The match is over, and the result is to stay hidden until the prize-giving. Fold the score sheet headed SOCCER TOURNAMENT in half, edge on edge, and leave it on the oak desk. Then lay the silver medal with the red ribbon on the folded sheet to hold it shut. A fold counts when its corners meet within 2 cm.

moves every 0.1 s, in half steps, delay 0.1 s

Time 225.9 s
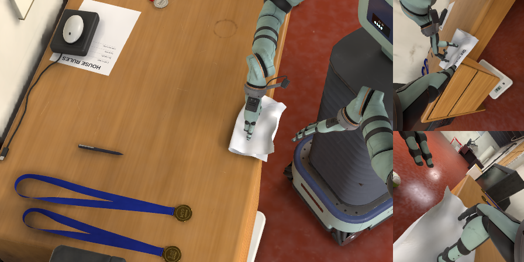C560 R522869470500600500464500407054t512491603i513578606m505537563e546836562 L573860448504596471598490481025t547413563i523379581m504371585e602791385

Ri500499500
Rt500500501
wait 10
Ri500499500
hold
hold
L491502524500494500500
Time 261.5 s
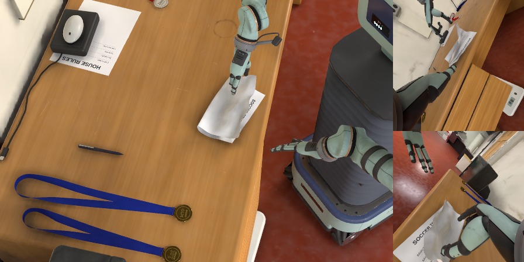C560 R513845491500600501448501414041t513503604i513576605m505536562e535816583 L555857431490598482588500452024t547413563i522382585m503371585e618781374

R508546496
R508542499
R512540502
R513538503
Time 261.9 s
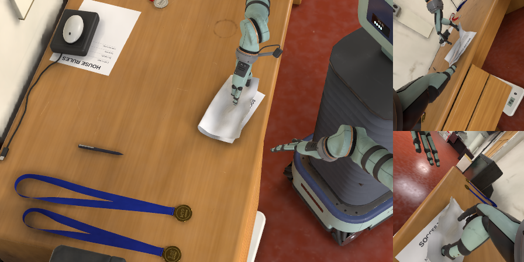C560 R515856490500600500448500414041t513503604i513576605m505536562e541823582 L555857431490598482588500452024t547413563i522382585m503371585e618781374

R513536503
R513532503
R512530502
R507526501
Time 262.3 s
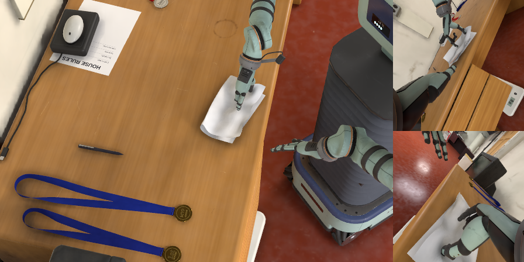C560 R517864490500600500448500414041t513503604i513576605m505536562e544826582 L555857431490598482588500452024t547413563i522382585m503371585e618781374

R506522502
R504516501
R502508501
R500502500
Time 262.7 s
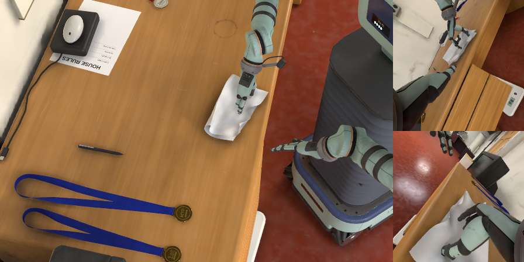C560 R518868490500600500448500414041t513503604i513576605m505536562e547828582 L555857431490598482588500452024t547413563i522382585m503371585e618781374

hold
hold
hold
hold
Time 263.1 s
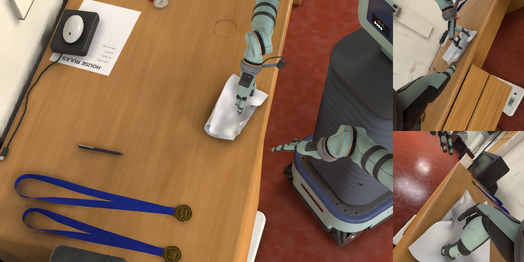C560 R517869490500600500448500414041t513503604i513576605m505536562e547828582 L555858431490598482588500452024t547413563i522382585m503371585e618781374

Ri500499500
R503498500t500494501i500506500 L496500517501502498500
Rt500491500i500511499 L487506547504508495500
R498500499i500511499 L479510571506512492500
R497500497t500495499i500507498 L475510586508514491500
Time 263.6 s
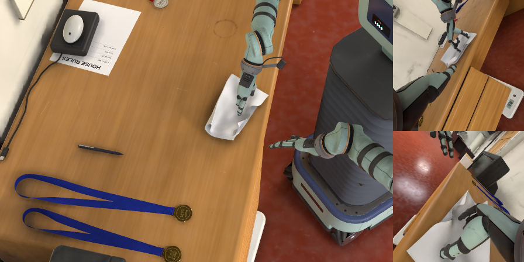C560 R518869490500600500448500414051t513497605i513584605m505536562e547828582 L553859438492598484586499449024t547413563i522382585m503371585e610784378

R498498496t500496499 L474512590508516491500e423508551
R500498494 L475512589508516491500
R500498494i500502499 L477510583506514492500
R500496497 L481508570505512494500
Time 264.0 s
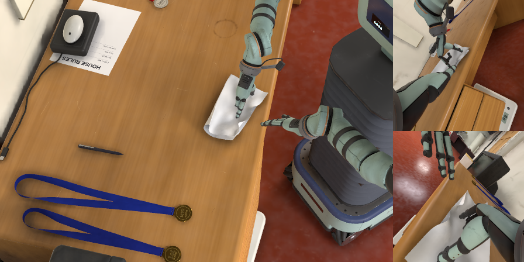C560 R517869489500600500448500414056t513492604i513585605m505536562e547829580 L547862458498599490579495439024t547413563i522382585m503371585e595786390

Rt500500501 L489504548504508495500
R501498498t500502501 L496500520
hold
Rt500501500i500502499 L503496500502500501500
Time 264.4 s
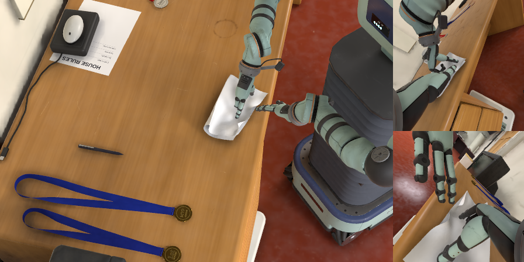C560 R516869489500600500448500414055t513492604i513584605m505536562e546829580 L544864466501600492576494435024t547413563i522382585m503371585e591786394

Rt500505501i500496501m500500499
Rt500510502i500491502m500500498
Rt500511502i500490501m500500497
Rt500506502i500494501m500500497 L503498500
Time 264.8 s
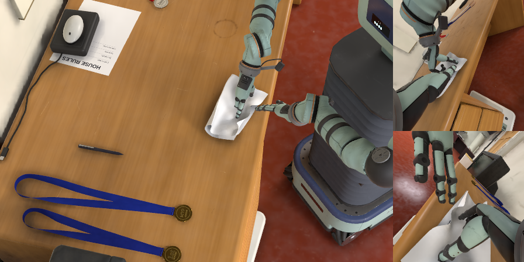C560 R516869489500600500448500414047t513498605i512579607m505536561e546829580 L544863466500600492576495435024t547413563i522382585m503371585e591786394

Rt500501500i500499500m500500497
Ri500502500m500500497
Rt500503500i500499500
Rm500500497
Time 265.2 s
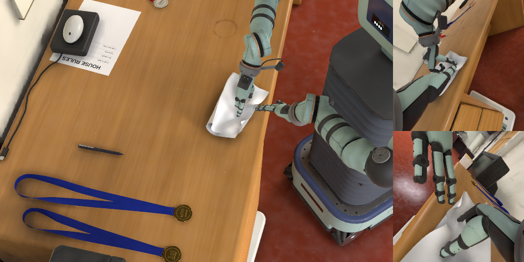C560 R516869489500600500448500414042t512501606i512575607m506536557e546829580 L544864466500600493576495435024t547413563i522382585m503371585e591787394

Rt500501501i500499500
Rt500499500i500502499
Rt500498500i500503499m500501499
Rt500501500i501500500m500501500 L501496498
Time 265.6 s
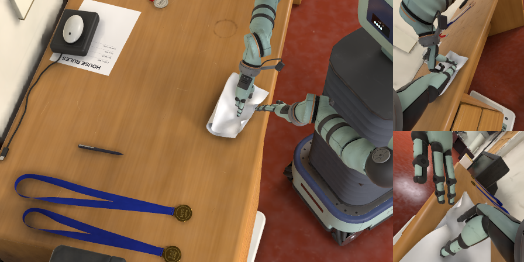C560 R516869488500600500448500414041t512501606i512574607m506536554e546829580 L544864466500600493576495435024t547413563i522382585m503371585e591787394

Rt501504501i501497500m500501499 L498486493494490498500
L492474485488480493500
L489468483484476491500
L489468483482474490500
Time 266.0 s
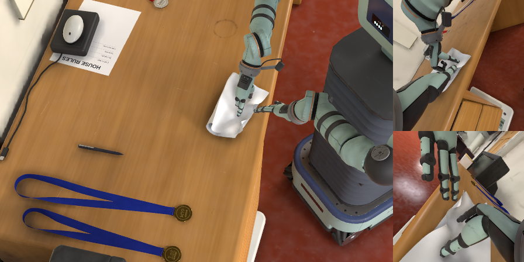C560 R516869488500600500448500414041t513502606i513573608m506538554e546829580 L543861464504599488581490442024t547413563i522382585m503371585e589784395

Rm500500499 L486470486482474490500
L482472487482476490500
L477478494482476490500
L470486501482476487500
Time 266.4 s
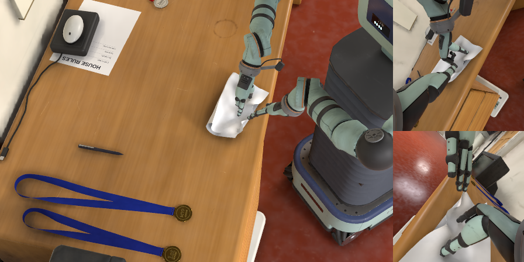C560 R516869489500600500448500414040t513502606i513572608m506538553e546829580 L540855461515596477589477460024t547413563i522382585m503371585e584775401

L461492509482478487500
L459498515485480490500
L473514511491488495500
L492528504
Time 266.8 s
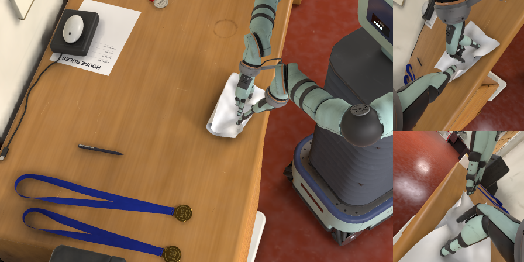C560 R516869489500600500448500414040t513502606i513572608m506538553e546829580 L532854462528591469591465480024t547413563i522382585m503371585e576772414

L501530498500500500500
L504528495
L505522491
L506518490
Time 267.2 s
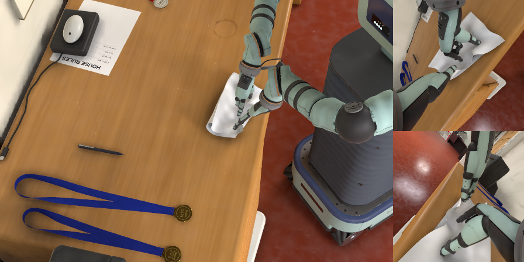C560 R516869489500600500448500414040t513502607i513572608m506538553e546829580 L531861462530590468591463482024t547413563i522382585m503371585e576778417

L505516488
L503514487
L500510487
L497508487
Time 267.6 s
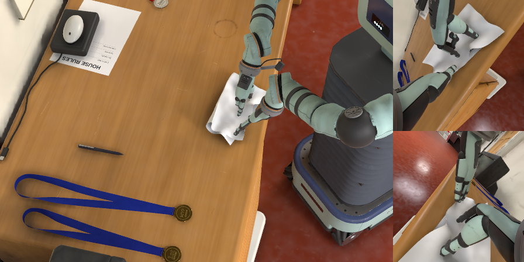C560 R516869489500600500448500414040t513502607i513572608m506538553e546829580 L532865460530590468591463482024t547413563i522382585m503371585e576780415

L498506490
L500502494
Lm500500501
hold
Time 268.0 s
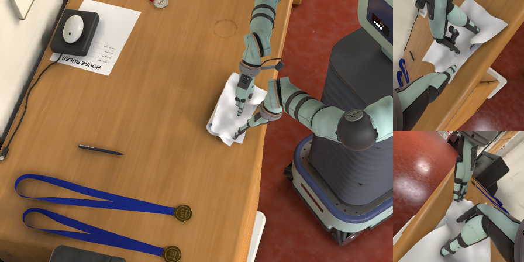C560 R516869489500600500448500414040t513502607i513572608m506538553e546829580 L531866458530590468591464482024t547413563i522382584m504371585e577781415

hold
Lm500500499
Lm500499498
L503492500
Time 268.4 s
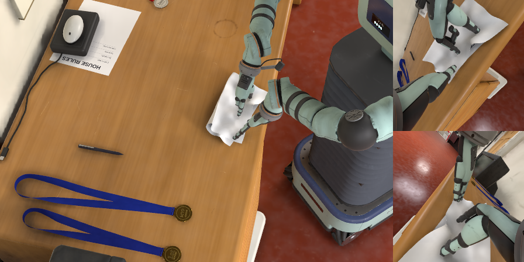C560 R516869489500600500448500414040t513502607i513572608m506538553e546829580 L531866458529590468591464482024t547413563i522382584m504371586e577781415

L503482500m500499498
L501468498
L505456497502500501500e501464490
L532456480504502508500
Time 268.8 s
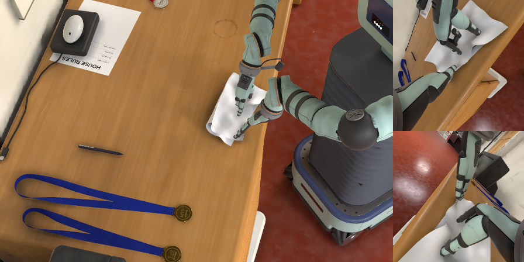C560 R516869489500600500448500414040t513502606i513572608m506538553e546829580 L531862458529590468591464482023t547413563i522382584m504373588e577776413

L563464459507506516500m500498497
R507502498500498500500 L585480446511508517500
R512502495500494500500 L593496442513506516500
R519502490503490500500 L593510445514506514500m500498497
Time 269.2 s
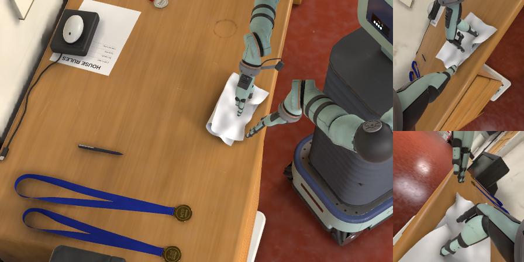C560 R517869488500600499449499414040t513502606i513572608m506538553e546829580 L542856450518594472594475477023t547413563i522382584m504373588e585771399

R524502484503488500500 L593520448515506513500
R528502479500486500500 L592524449515504510500
R532502477500484500500 L585522451512502510500
R535502477500482500500 L554514470508502506500
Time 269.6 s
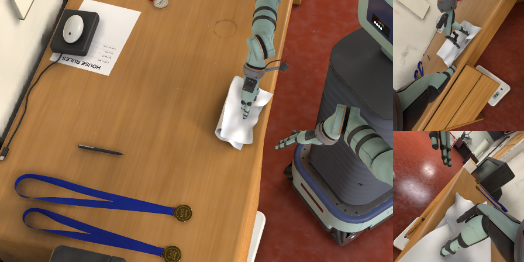C560 R521869485499600500456500410040t512503606i512572608m506538553e545829578 L561859439507598482595488471023t547413563i522382584m504373589e606777380

R533502476500480500500 L522504490
R529502478500482497500 L503500500
R525502482500486497500
R523502485500488500500
